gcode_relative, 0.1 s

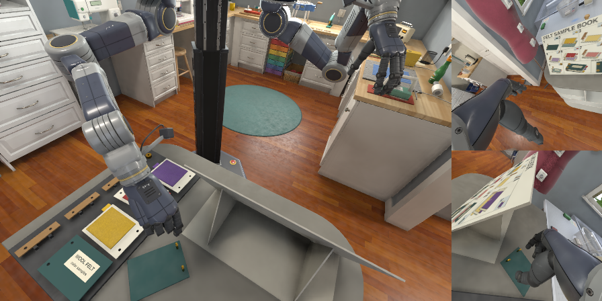R 653 -221 139, 0 0 -100, 83 56 0, 36, tips 15 12 124, 15 82 126, 6 43 74, -10 41 66, -21 39 60. L 451 348 377, 0 0 -100, -100 0 0, 96, tips 15 12 123, 21 -106 124, 4 -106 125, -13 -107 122, -28 -104 102. Base. Camera 901 -167 597, -70 20 -69, 21 97 7

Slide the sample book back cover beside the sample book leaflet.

T1 G91 G1 X0.0 Y-0.4 Z1.8 A0.0 B0.0 C0.0 S36.5
